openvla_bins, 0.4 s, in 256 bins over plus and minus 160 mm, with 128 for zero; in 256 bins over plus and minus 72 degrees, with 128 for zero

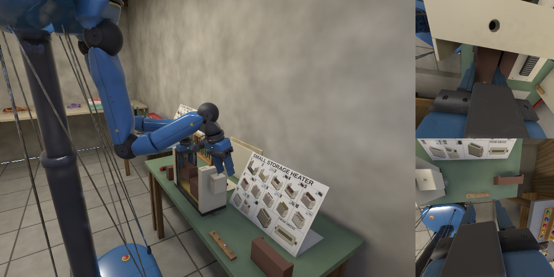R 66 119 808, 29 91 29, 61 6 -79, 47. L -121 147 1235, 0 95 32, 86 -16 48, 40. Base. Camera 708, 0 -95 -32

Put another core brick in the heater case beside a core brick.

128 128 128 128 128 128 127 129 163 140 128 128 128 81 128 128 128
